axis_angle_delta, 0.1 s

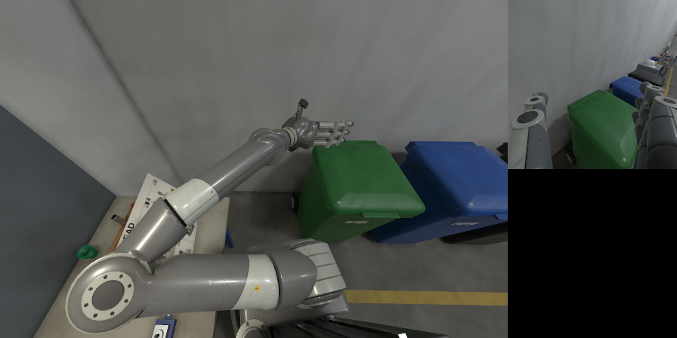R 492 -150 446, 55 -82 -19, -82 -57 9, 152, tips 0 -92 176, 30 90 178, 0 90 178, -30 90 178. Base. Head -7 52. Camera 15 148 818, 62 -8 -78, -12 -99 0

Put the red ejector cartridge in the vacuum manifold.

position: 0.0 0.0 0.0; index: 0.0 0.0 0.0; middle: 0.0 0.0 0.0; ring: 0.0 0.0 0.0
base: 0.0 0.0 5.1
